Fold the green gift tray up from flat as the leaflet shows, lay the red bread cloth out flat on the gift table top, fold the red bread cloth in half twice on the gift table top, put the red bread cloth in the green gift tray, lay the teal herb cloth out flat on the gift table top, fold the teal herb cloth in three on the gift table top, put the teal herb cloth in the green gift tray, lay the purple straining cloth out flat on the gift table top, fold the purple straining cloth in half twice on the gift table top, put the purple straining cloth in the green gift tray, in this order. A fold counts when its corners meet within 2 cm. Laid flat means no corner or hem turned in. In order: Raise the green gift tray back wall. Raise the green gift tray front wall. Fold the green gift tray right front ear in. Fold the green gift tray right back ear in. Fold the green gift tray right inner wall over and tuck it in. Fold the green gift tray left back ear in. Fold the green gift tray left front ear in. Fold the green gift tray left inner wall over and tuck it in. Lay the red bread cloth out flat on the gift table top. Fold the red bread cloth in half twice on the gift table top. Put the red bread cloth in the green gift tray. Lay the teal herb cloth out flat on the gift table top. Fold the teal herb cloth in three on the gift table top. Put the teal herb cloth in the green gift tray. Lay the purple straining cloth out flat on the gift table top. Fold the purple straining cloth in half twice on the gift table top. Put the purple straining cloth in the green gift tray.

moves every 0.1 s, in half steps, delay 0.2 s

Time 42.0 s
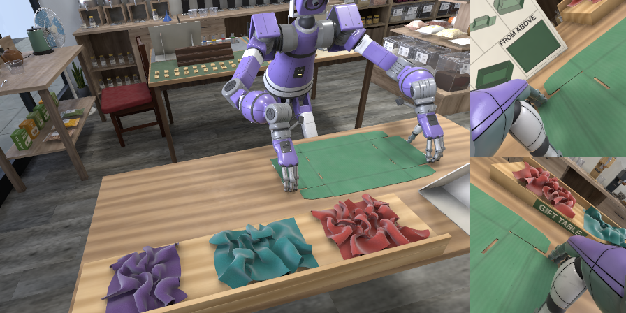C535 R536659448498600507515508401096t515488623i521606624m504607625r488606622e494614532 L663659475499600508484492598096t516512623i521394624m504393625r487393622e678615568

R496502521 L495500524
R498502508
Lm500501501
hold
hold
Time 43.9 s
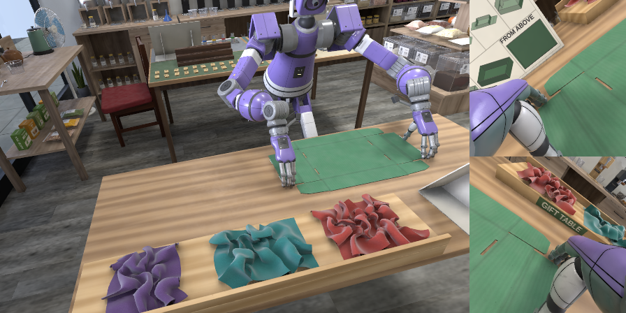C535 R535659453498600507516507401096t515488623i521606624m504605625r488606622e489615536 L662659481499600507484493598096t516512623i521394624m504392625r487393622e681616573

Lm499503501
Rm499502500 Lm499504501
B497500500
Lm499505501 B487500500
L499506503i500501500m499506501 B472500500
Rm500498501 Lm499507501 B458500500
Rm500494502 Li500502501m500508501 B451500500
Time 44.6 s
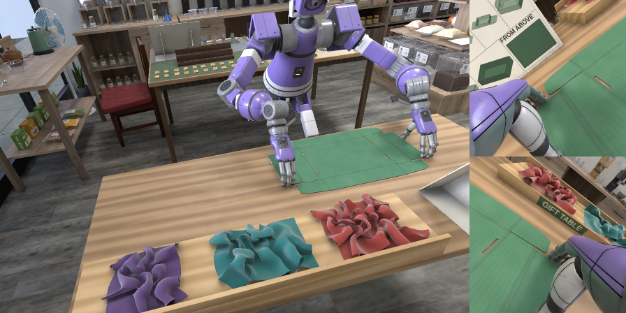C535 R535660456499600507516507401096t515488623i521607624m504612624r488606622e488615538 L662660484499600507484493598096t516512623i521393624m504389624r487393622e681616576

Rm501493502 Li500502501m500507501 B452500500
Rm501493502 B461500500
Ri500499500 Lm500505501 B477500500
Rm500494501
Rm500495501 Li500499500m501503501
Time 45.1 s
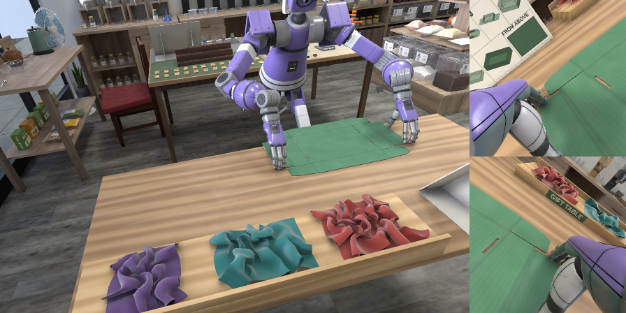C535 R531659479498600507515507401096t515488623i521606624m504609625r488606622e485615560 L658659507499600507484493598096t516512623i521395625m503394625r487393622e678616599

Ri500501500
Lm501497501
Rm500503500 Lm501494501
Rm500503500 Lt499500500m501493500
Rm500503499 Lm501492500
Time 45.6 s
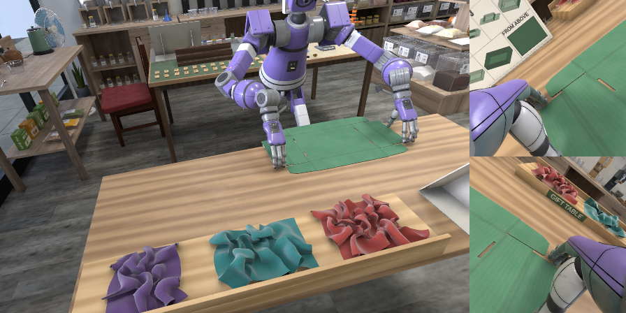C535 R531659480498600507515507401096t515488623i521606624m504602626r488606622e485615562 L658659509499600507483493598096t516512623i521396625m504400626r487393622e678616600

Rm500504499 Lm501492499
Rm500505500 Lm500492499
Rm500505500 Lm500492499
R501502497500500500500m500506500 L501502497500500500500
hold
Rm500505500
L500500500
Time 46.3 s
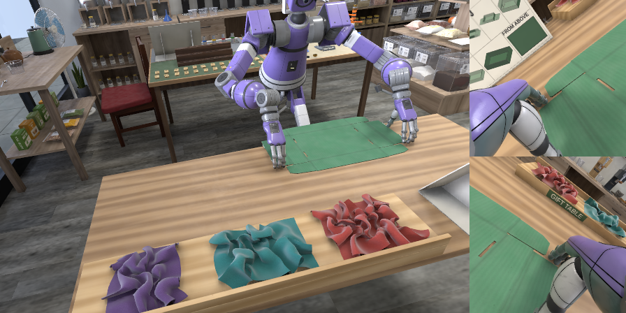C535 R531659480498600507515507401096t515488623i521606624m504604625r488606622e484615562 L658659509499600507484493598096t515512623i521396625m504393625r487393622e678616601

R500502500m500502500 Lm500501500
hold
Rm501500500 Lm500503500
Rm500499500
Lm499503501
Rm500498500
hold
Rm500498500 Lm500502500
Rm500497500
R502494499 L499494498
R504474495 L497472495
R510458490 L487458494500502500500
